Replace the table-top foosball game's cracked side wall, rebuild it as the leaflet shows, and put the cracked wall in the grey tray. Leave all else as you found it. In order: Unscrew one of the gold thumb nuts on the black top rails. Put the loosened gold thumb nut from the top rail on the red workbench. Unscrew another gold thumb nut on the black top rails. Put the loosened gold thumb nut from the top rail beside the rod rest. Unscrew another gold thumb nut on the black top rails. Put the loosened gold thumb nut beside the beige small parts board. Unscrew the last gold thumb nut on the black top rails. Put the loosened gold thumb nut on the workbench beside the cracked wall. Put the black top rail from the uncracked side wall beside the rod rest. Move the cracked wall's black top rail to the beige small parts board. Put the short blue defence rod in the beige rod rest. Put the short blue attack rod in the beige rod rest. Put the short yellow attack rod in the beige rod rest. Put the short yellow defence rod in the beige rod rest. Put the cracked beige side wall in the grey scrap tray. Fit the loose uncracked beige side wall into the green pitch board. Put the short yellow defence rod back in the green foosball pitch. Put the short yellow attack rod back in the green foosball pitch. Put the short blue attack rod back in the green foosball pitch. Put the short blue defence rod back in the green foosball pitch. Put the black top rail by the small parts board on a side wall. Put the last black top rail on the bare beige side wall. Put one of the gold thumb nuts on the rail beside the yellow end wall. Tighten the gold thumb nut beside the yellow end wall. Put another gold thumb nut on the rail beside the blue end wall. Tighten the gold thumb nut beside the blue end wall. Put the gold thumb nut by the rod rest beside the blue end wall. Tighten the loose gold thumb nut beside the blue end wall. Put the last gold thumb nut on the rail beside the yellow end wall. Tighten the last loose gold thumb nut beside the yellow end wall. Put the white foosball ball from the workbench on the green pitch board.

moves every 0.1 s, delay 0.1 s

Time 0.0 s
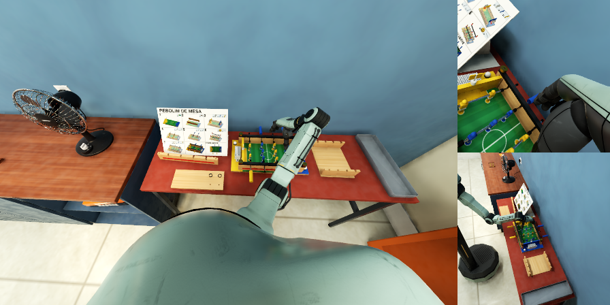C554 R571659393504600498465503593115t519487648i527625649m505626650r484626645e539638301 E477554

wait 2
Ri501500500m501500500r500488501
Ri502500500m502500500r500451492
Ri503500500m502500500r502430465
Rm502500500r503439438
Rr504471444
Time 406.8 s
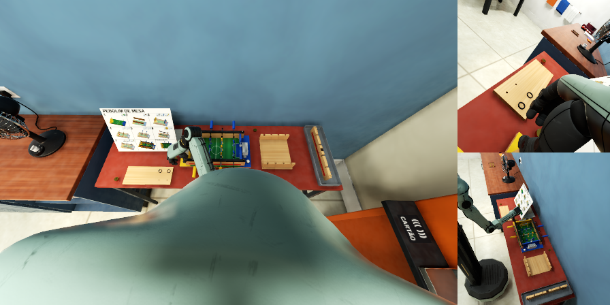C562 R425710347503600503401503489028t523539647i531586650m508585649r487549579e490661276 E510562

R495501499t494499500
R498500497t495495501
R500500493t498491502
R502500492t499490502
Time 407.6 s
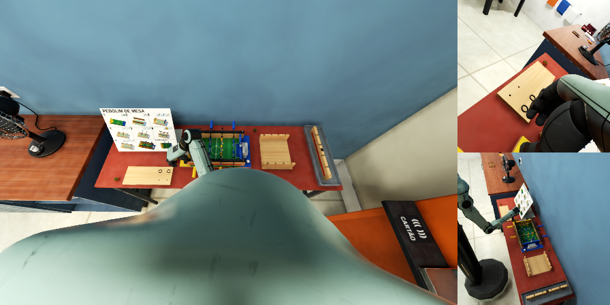C562 R427711345502600504401503489039t519528649i531586650m508585649r487549579e491662273 E510562

R510500512
R507500514
R504500514t500503500i500497500
R502500510t500506500i500494500m500496501
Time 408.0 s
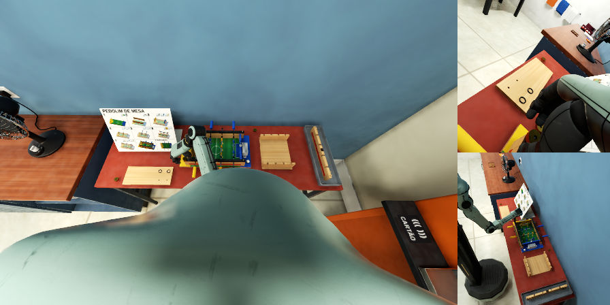C562 R430711350502600503401503489039t519527649i531585650m508585649r487549579e491660277 E510562

Rt500509500i500491500m500492501
Rt500511500m500489500
R500500499500501500500t500505500i500493500m500494500
Rt500499499i500495499m500494499
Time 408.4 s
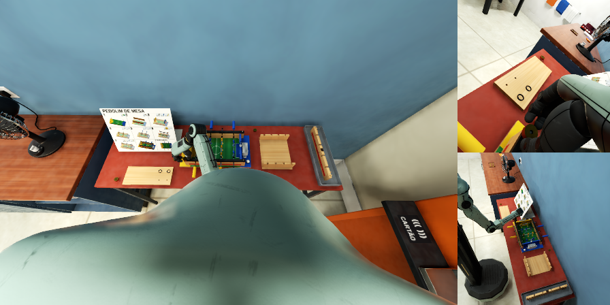C562 R430711352502600503401503489022t519535650i531576650m508576650r487549579e491660278 E510562

R500501500500503500500t501505498i500498499m500499499
R499501500500516500500t501510497i499497498m500497498r500500498
R500500499500531500500t501513497i499497499m500497498r500500496
R500499498501537500500t502514497i499496499m500496499
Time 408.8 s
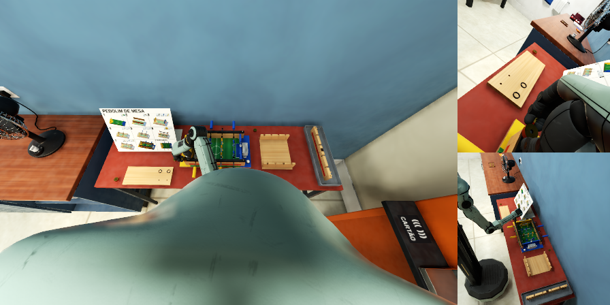C562 R431711352503600502401503514018t518536648i531573649m508574649r487549578e493662271 E510562

R499499498501535500500t503515497i499495499m500496499r500500496
R499499499500532500500t504514496i499494498m500494498r500500497
R499500499500532500500t504514496i499493498m500493497r500500497
R498500499501530500500t504514496r500501497
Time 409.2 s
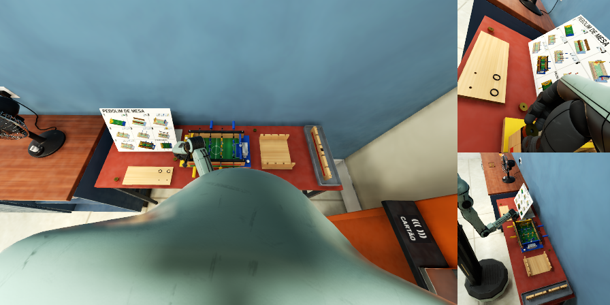C562 R433711352504600500421504561017t518538648i531573649m508574649r487549573e496665259 E510562

R499500499501528500500r500501497
R499500499501528500500
R498500499501528500500r500501497
R498500499500528500500
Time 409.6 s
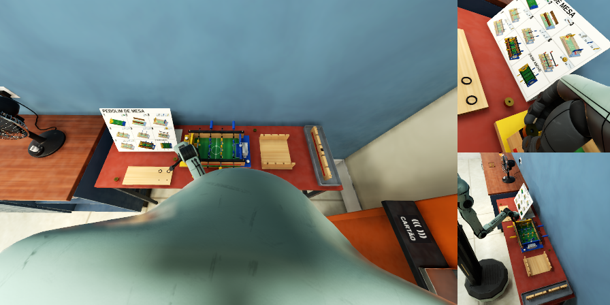C562 R434711352504600499453503588017t517538648i531573649m508574649r487550570e497666253 E510562

R499500499500528500500
R499500499500528499500t505514496r500501499
R498500499500529499500
R498500500500531499500
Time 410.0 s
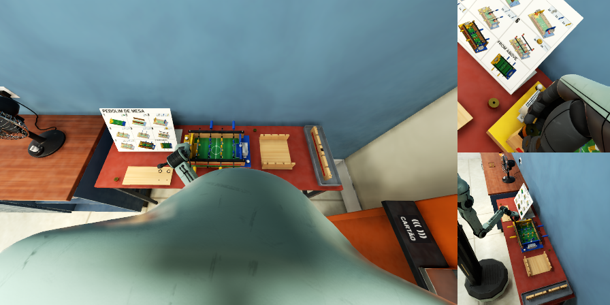C562 R435711352503600497495503600016t518538648i531573649m508574649r487551568e495666254 E510562

R498500500500533500500
R498500499500534500500
R498500499500537499500
R498500500500539499500
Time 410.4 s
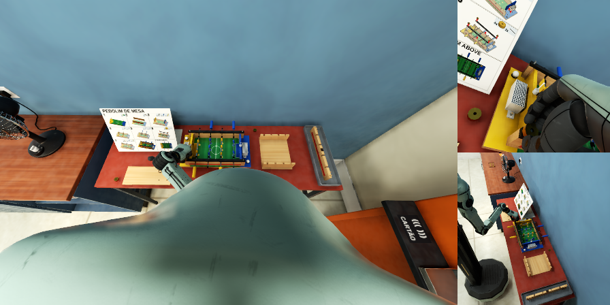C562 R436711350501600496539503592016t519538648i531573650m508574649r487551568e489664258 E510562

R498500500499541499500i498491498
R498500500499542499500
R498500500499535499500t502507499i499495499m500496499
R498500500499517500500t500501500i500499499m500499500
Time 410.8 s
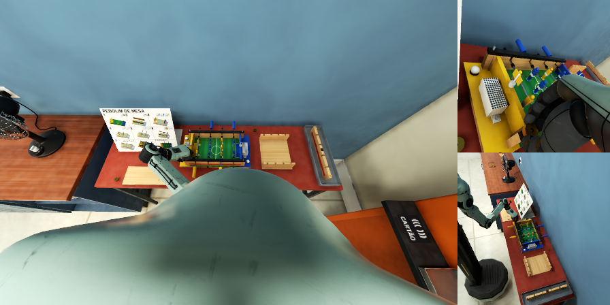C562 R436711348499600496587503548017t519538648i531574650m508574649r487551568e472658272 E510562

R499500500499504500500t500499500i500500499m500501500
Ri500501500
Rt500499500i500501500m500501500
Rt500499500i500501500
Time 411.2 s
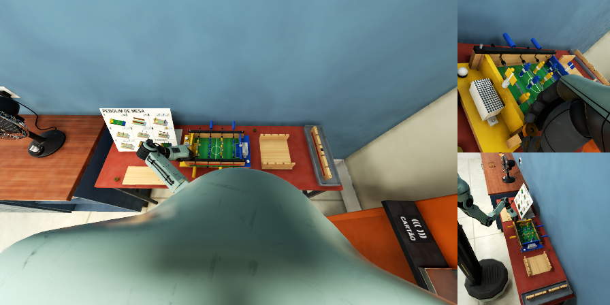C562 R436711348499600496589503545020t518537648i531576650m508576650r487551568e471657273 E510562

Rt500496500i500504500m500504500
R499500500t501492500i499510500m500509500r500498505
Rt501491500i499511499m500511499r500497508
R500500500i499506500m500506500r500497508
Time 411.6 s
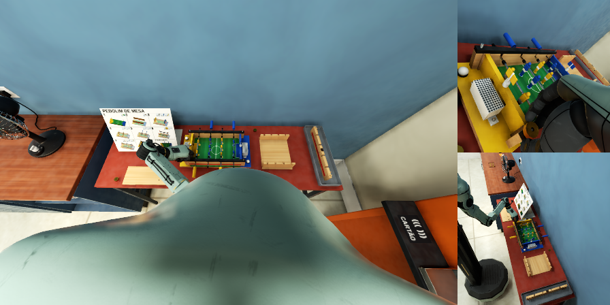C562 R435711348499600495589503545035t519530648i531584650m508584649r487549572e471657273 E510562

Ri500501500r500499507
R501500500500496500500m500499501
R501500500500480500500
R501500499500465500500
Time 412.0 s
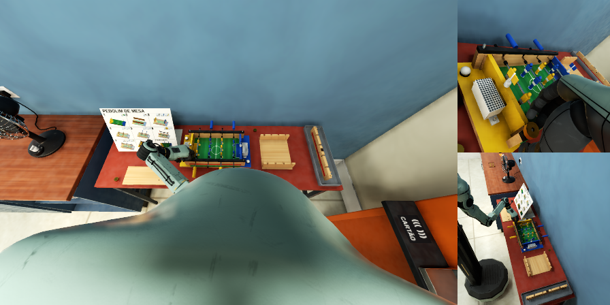C562 R436711349499600495582503557040t519527648i531586650m508586650r487548579e474659270 E510562

R501500498500460500500r500500501
R501500499501459501500
R501500500501461501500
R501500500501464501500
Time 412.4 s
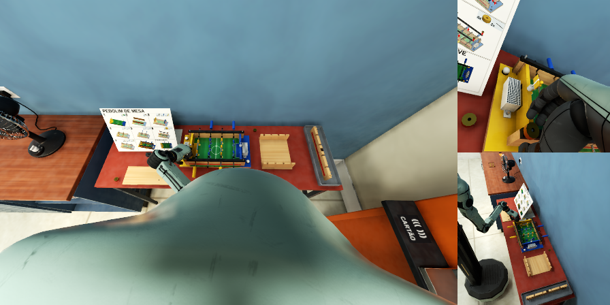C562 R435711350502600495535504594040t519527648i531586650m508586650r487548580e488664260 E510562

R501500500501466501500
R501500500500468501500
R501500500500470500500
R501499501501471501500
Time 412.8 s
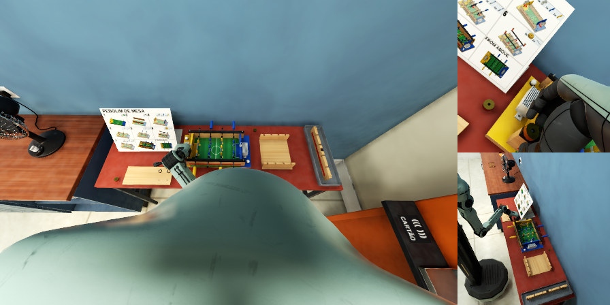C562 R435711352504600497486504599040t519527648i531586650m508586650r487548580e495666254 E510562

R501500500501472501500
R501499500500472501500
R501500500500472501500
R501500501500472501500
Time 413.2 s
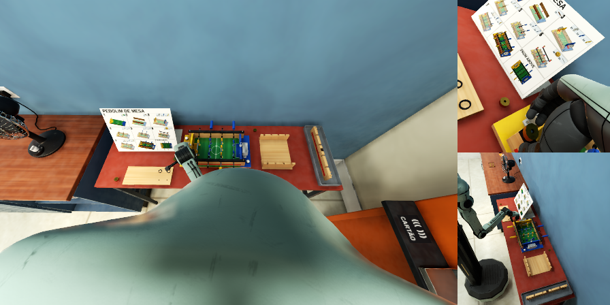C562 R434711352505600499446503584040t519527648i531585650m508586650r487548580e498666254 E510562

R500500501500472500500
R500499501500471500500
R501500501499470500500
R501500501499469500500
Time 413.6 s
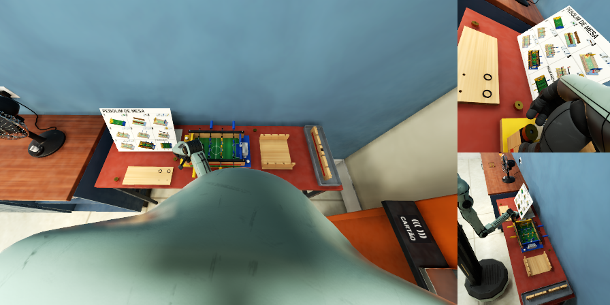C562 R433711353505600502418503557040t519527648i531585650m508586650r487548580e497665258 E510562

R501500500499467500500
R500500501499465500500
R500500501499463500500
R500500501499460500500
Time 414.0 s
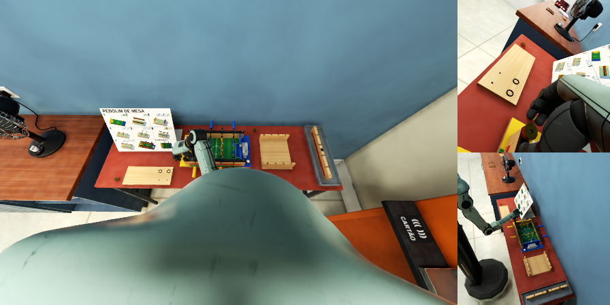C562 R431711352503600504400503501040t519527648i531585650m508586650r487548580e492661274 E510562

R500500501499458500500t500501500i500499500m500498500
R500499501499456499500t500505500i500495500m500494500
R500499500499457499500t500508500i500492500m500491500
R500499500499473499500t500510500i500490500m500489500
